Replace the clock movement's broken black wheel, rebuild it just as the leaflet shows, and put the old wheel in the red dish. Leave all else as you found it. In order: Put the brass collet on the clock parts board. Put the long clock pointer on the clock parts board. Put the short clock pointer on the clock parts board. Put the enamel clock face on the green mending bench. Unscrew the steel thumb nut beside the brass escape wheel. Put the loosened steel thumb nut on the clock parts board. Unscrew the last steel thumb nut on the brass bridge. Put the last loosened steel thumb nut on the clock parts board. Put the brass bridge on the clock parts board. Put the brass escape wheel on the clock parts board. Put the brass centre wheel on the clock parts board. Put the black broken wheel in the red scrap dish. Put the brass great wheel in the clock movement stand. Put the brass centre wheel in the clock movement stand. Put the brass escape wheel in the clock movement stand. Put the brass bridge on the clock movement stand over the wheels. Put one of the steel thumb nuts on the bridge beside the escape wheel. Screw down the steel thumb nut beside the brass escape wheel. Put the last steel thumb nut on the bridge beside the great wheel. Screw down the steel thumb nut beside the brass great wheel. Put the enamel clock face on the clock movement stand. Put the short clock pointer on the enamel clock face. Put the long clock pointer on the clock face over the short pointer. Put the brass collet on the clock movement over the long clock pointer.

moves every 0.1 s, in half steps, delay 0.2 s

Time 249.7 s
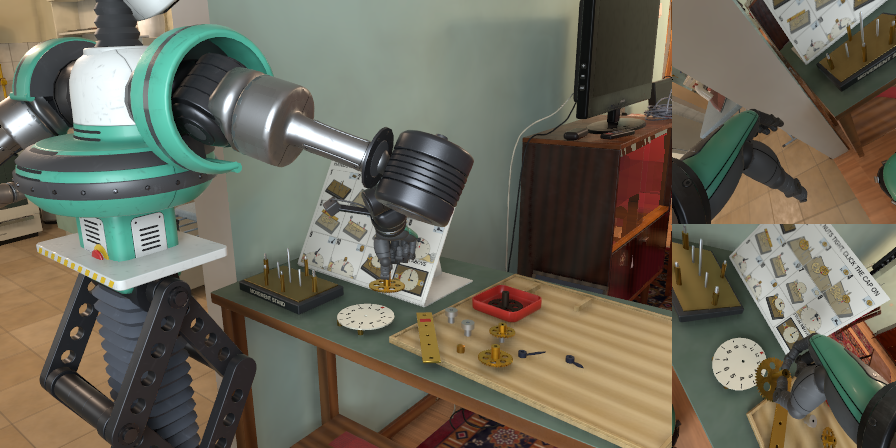C517 R519612534500600501522499597003t518533607i519557609m507545563r490542556l478542551e525540426 L388612595500600500432500427096t515512623i521394624m504394625r487393622l472396602e322557510

R424486577500488500500e500538581
R423486576502488501500e496534585
R423484576503488499500e489532588
R423484576501488498500e484528592
R423486576500488500500
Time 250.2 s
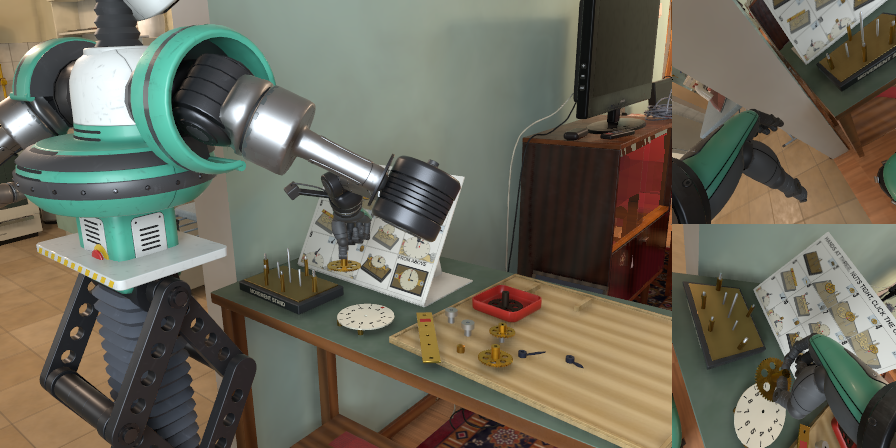C517 R498608555500600501511499599003t518533607i519557609m507545563r490542556l478542551e525551447 L388612595500600500432500427096t515512623i521394624m504394625r487393622l472396602e322557510

R422486577500488500500
R423486578500488500500
R423490576502488501500
R424492574503488499500
R429496568503490499500e457498579
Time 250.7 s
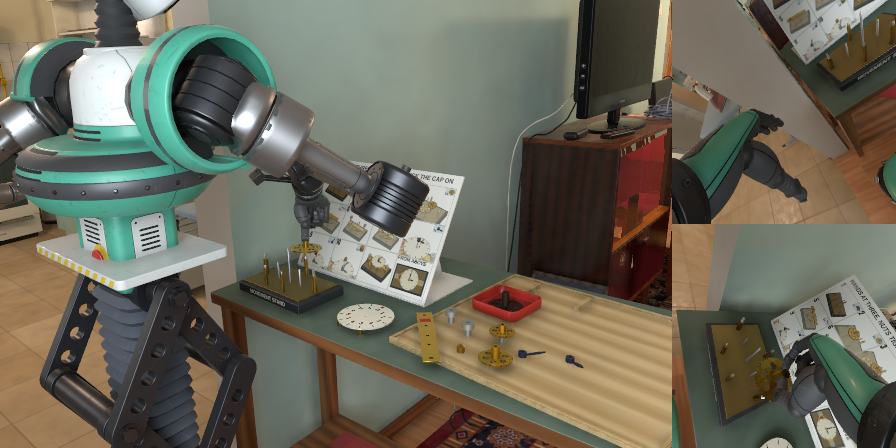C517 R477604576500600501500499600003t518533607i519557609m507545563r490542556l478542551e518557473 L388612595500600500432500427096t515512623i521394624m504394625r487393622l472396602e322557510

R439502560502492501500
R460520542502494501500
R479536520
R494544506
R500542500
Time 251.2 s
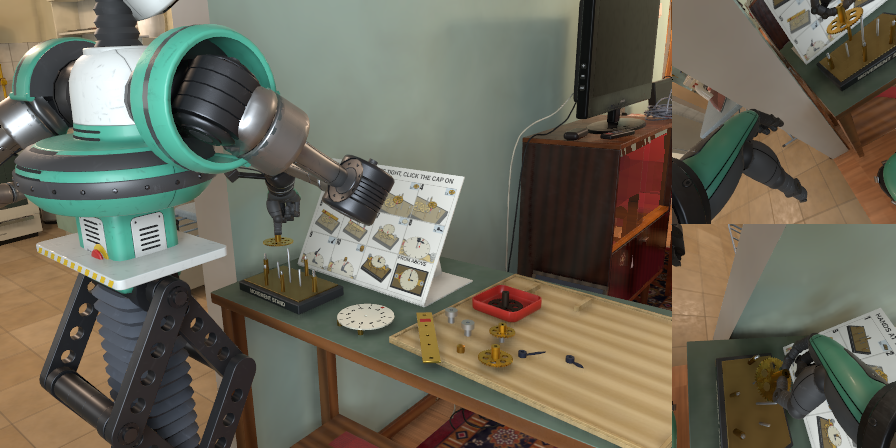C517 R461607591500600501492499600003t518533607i519557609m507545563r490542556l478542551e507558492 L387612595500600500432500427096t515512623i521394624m504394625r487393622l472396602e322557510

R501530498
R500516500
hold
hold
hold
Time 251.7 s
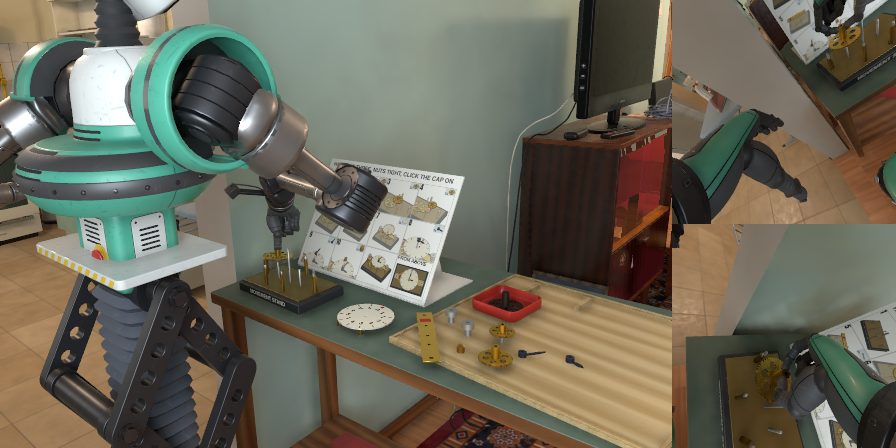C517 R461615592500600502492498600003t518533607i519557609m507545563r490542556l478542551e504561492 L388612595500600500432500427096t515512623i521394624m504394625r487393622l472396602e322557510

hold
R500500500
R500500500
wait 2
R501506498498498499500
R499514497
R499514497501500498500
R498514499
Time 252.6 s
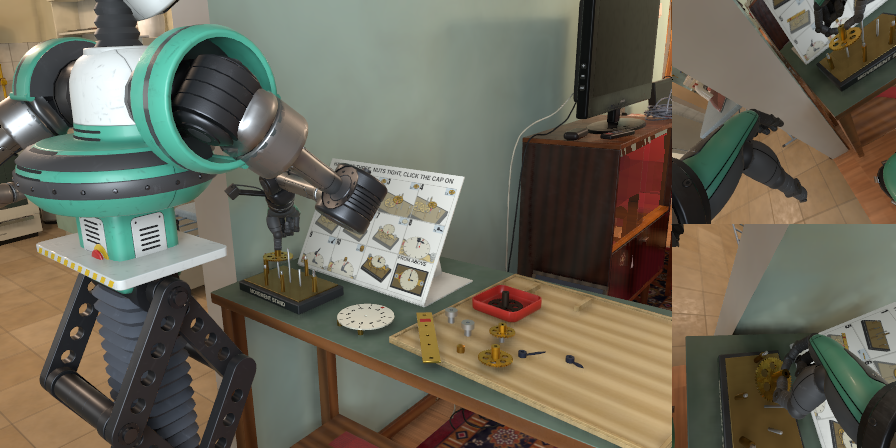C517 R461616591500600501491499600003t518533607i519557609m507545563r490542556l478542551e504562492 L388612595500600500432500427096t515512623i521394624m504394625r487393622l472396602e322557510

R500522500
R501532498
R501536498
R500534500
R500528500
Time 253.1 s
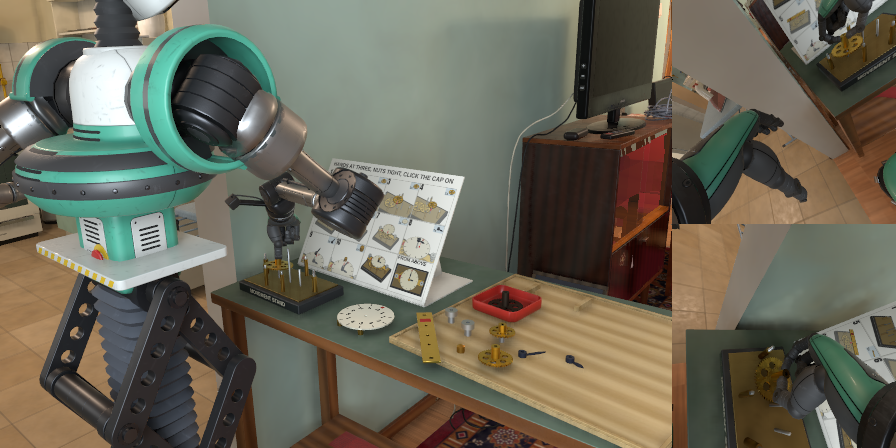C517 R460622591501600501491499600003t518533607i519557609m507545563r490542556l478542551e502564491 L387612595500600500432500427096t515512623i521394624m504394625r487393622l472396602e322557510

R502518501
hold
R502502501
hold
hold
